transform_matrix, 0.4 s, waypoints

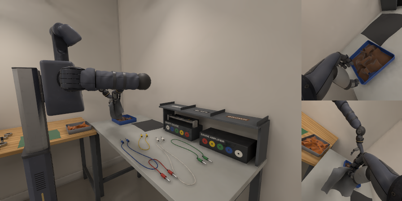R 410 172 245, 3 30 -95, 9 95 30, 0, tips 15 43 122, 20 56 125, 4 55 124, -13 51 122, -28 53 109. L 503 432 153, 0 0 -100, -99 16 0, 50, tips 15 -14 125, 21 -79 125, 4 -79 125, -12 -80 122, -28 -82 109. Base. Camera -33 -955 432, 58 80 -15, 81 -59 -2
right matrix: -0.996 0.087 0.028 0.410 0.091 0.949 0.303 0.172 0.000 0.304 -0.953 0.245; gripper: 0.000; thumb: 0.015 0.043 0.122; index: 0.020 0.056 0.125; middle: 0.004 0.055 0.124; ring: -0.013 0.051 0.122; little: -0.028 0.053 0.109
left matrix: -0.159 -0.987 0.000 0.503 -0.987 0.159 -0.001 0.432 0.001 -0.001 -1.000 0.153; gripper: 0.050; thumb: 0.015 -0.014 0.125; index: 0.021 -0.079 0.125; middle: 0.004 -0.079 0.125; ring: -0.012 -0.080 0.122; little: -0.028 -0.082 0.109
base: 0.000 0.000 0.000

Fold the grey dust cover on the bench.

right matrix: -1.000 0.002 0.000 0.393 0.002 0.942 0.334 0.203 0.001 0.334 -0.942 0.221; thumb: 0.018 0.055 0.117; index: 0.020 0.045 0.121; middle: 0.004 0.051 0.122
left matrix: -0.158 -0.987 0.001 0.505 -0.987 0.158 -0.001 0.440 0.001 -0.001 -1.000 0.154
